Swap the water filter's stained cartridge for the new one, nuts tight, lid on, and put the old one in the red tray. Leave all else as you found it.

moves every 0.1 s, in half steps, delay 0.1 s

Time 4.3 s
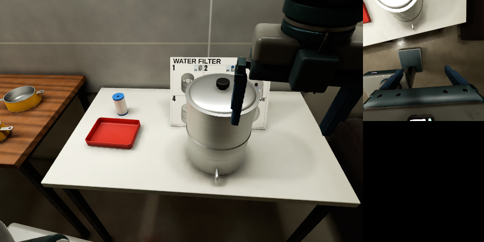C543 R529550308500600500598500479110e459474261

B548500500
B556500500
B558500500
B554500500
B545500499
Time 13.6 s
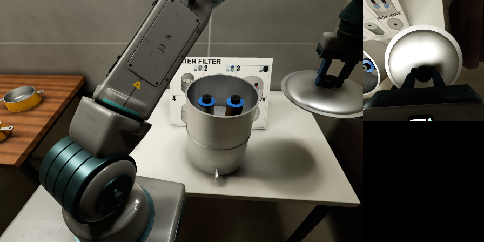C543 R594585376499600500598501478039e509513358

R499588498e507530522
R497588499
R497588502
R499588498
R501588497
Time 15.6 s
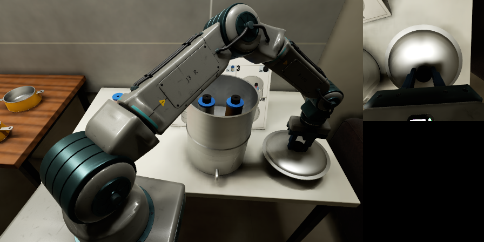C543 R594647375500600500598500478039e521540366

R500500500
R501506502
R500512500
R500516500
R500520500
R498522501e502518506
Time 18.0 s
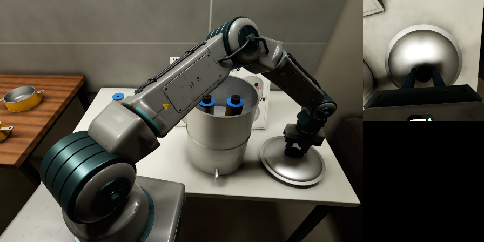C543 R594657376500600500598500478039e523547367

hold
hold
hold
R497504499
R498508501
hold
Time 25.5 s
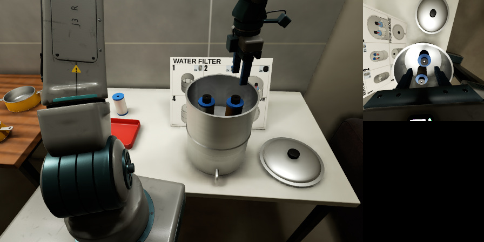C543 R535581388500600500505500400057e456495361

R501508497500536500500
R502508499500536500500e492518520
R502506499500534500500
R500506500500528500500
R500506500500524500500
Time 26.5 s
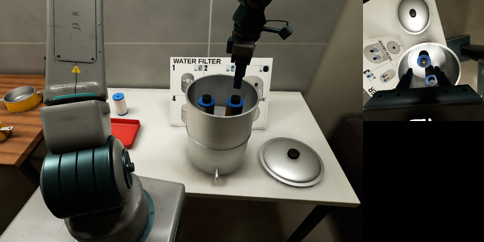C543 R536583387500600500462500407057e454500366

hold
hold
R500502500500506500500
R500504500500512500497
R499504498500518500500
R499506498500524500500
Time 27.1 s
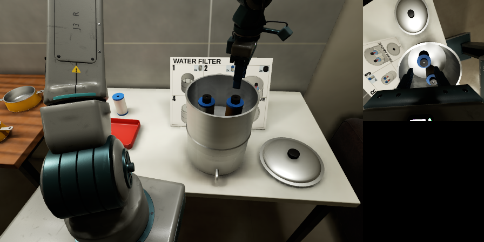C543 R536584387500600500455500411054e453501367

R499506498500530500500
R500508500500536500500e492520520
R500508500500538500500e492522520
R498508501500538500500e492520517
R500508500500538500500e494518516
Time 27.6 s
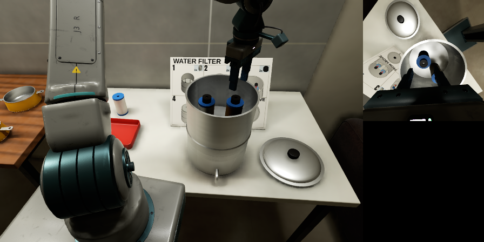C543 R535586387500600500429500430054e451505371

R500508500500538500500e494518516
R500508500500540500500e494518516
R500508500500540500500e495518513
R500508500500538500500e496520515
R500508500500538500500
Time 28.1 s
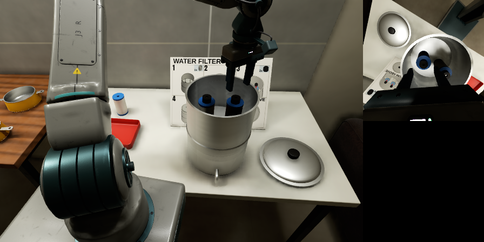C543 R535588387500600500408500460054e450510376

R500506500500538500500
R500508500500538500500
R500508500500538500500
R502508499500538500497
R502508499502538499500
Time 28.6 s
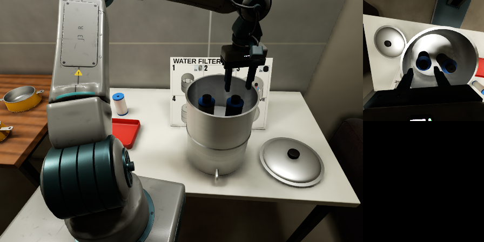C543 R535590387500600500400500494051e449515379

R501508497500538500500e496522515
R499508498500538500500e496524515
R498508501500538500500e496522512
R498508501500534500500
R500506500500530500500
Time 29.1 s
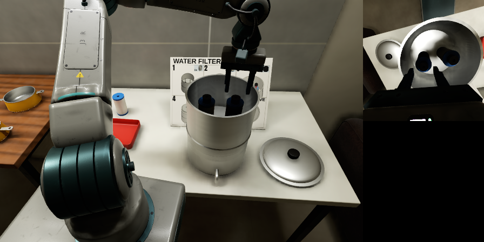C543 R535592387500600500404500529051e448520382

R500506500500524500500
R500504500500520500500
R500502500500516500500
R500502500500512500500
hold
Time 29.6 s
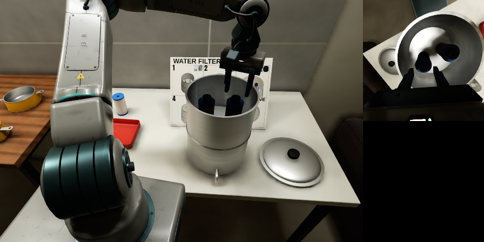C543 R535593387500600500411500546051e448522383

hold
R500500500
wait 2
R500502500500504500500
R501504502500510500497
R501508502500514500500
R500510500500518500500
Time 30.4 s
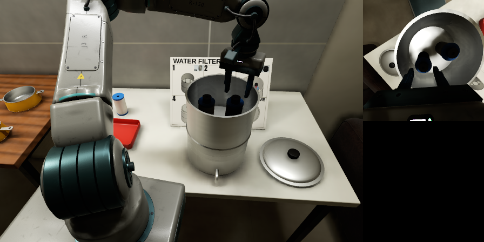C543 R535594387500600500413500550048e448523384

R502512499500524500500
R500512500500530500500e499522513
R500514500500532500500e499524513
R500516500500530500497e497520509
R499514498500528500497e497516507
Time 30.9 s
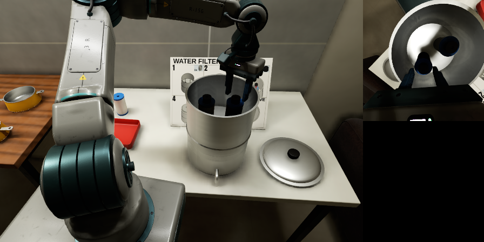C543 R535597387500600500428500570048e448528387

R500510500500524500500e499512506
R500508500502520499500e499512506
R500508500500516500500
R500506500500512500500
R500504500500508500500
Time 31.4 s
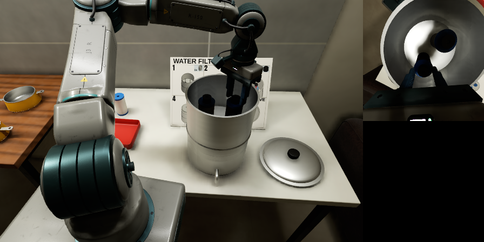C543 R535600387500600500443500582045e448531388

R500502500500506500500
R500502500500502500500
hold
hold
R500498500500500500492
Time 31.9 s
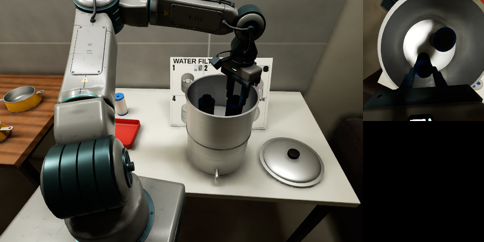C543 R535601387500600500446500584045e448532388

hold
R500500500500500500492
hold
R498500501500500500492
hold
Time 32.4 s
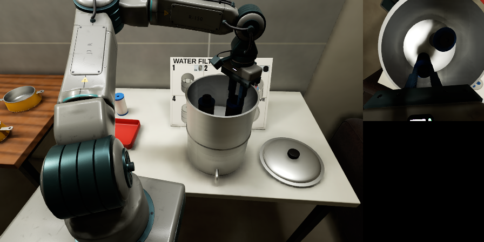C543 R535601387500600500446500584028e448532388

R498500501500500500492
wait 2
R500500500500492500500
R500500500500484500500
R500500500500474500500
R500500500500468500500
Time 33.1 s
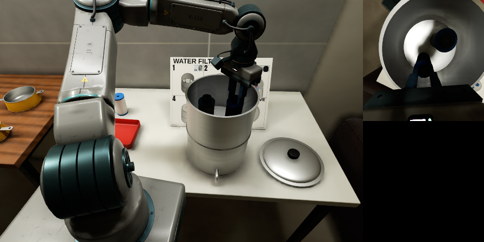C543 R535601387500600500440500580028e448530388

R500500500500468500500
R500500500500470500500
R500500500500478500500
R500500500500484500500e500500500
hold
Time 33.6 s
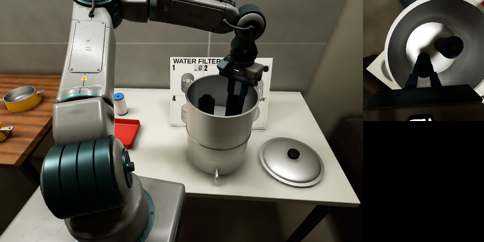C543 R535601387501600500422501563028e448528387

hold
hold
R500500500500482500500
R500500500500460500500
R500500500500436500500e505478489
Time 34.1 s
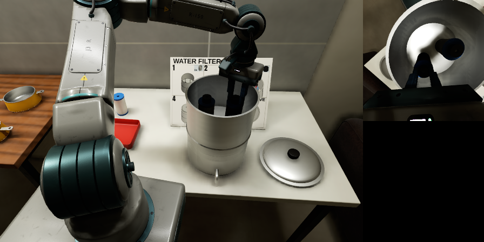C543 R535601387501600500415501553028e449526386

R500500500500418500500
R500500500500410500500
R500500500500408500500e509468482
R500500500500410500500
R500500500500410500500
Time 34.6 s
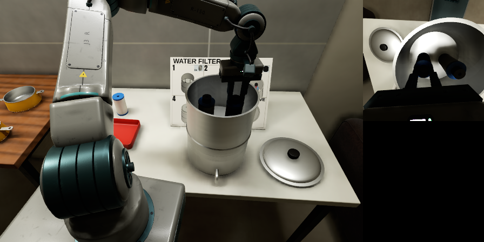C543 R535601387501600500402501479028e451518381

R502500499500408500500e512468479
R502500499500408500500
R502500499500410500500
R502500499500410500500
R503500501498408501500e517470476
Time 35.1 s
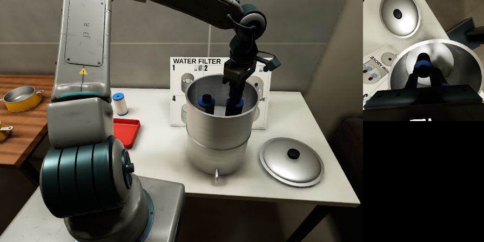C543 R535601387500600500450501413028e455508374

R503498501498408501500
R503498501500410500500
R503498501500412500500e518474473
R503498501500428500500
R503498501500448500500
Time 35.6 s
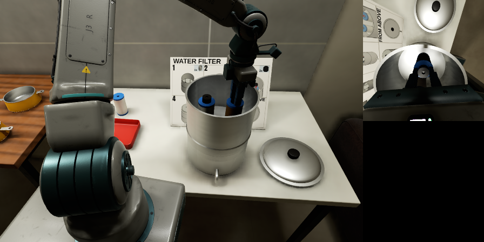C543 R535600387500600500530500405028e460501368

R503498501500472500500
hold
hold
R503498501500482500500
R503498501500462500500
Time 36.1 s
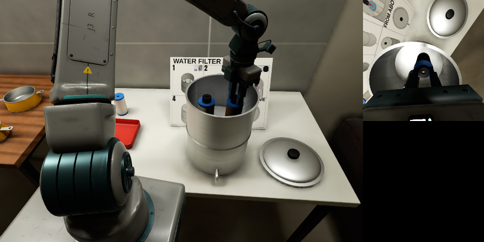C543 R535600387500600500548500412028e461499366

R501498502500440500500e511486485
R501500502500422500500
R501500502500412500500
R501498502500412500500
R501498502500412500500e519484475
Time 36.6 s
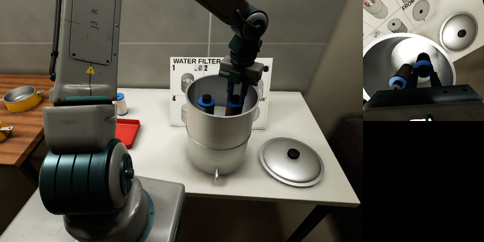C543 R535600387500600500592500460028e466494359

R501498502500412500500
R501498502500410500500
R501498502500410500500
R501498502500412500500e518488480
R501498502500412500500
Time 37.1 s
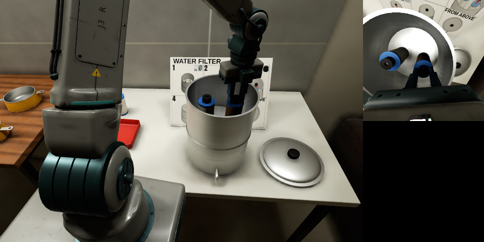C543 R535600387500600499592500540028e472491353

R501498502500412500500
R501498502501412502500
R499498503501412502500e516494481
R498498501500412500500
R498498501500410500500
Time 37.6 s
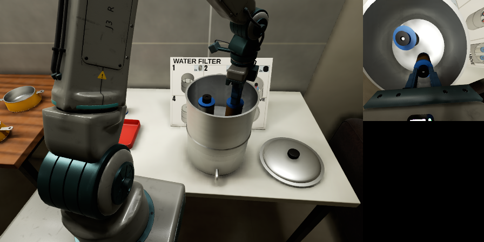C543 R535600387500600500533500594028e477489348

R498498501500414500500
R500498500500430500500
R500498500500450500500
R500498500500472500500
hold
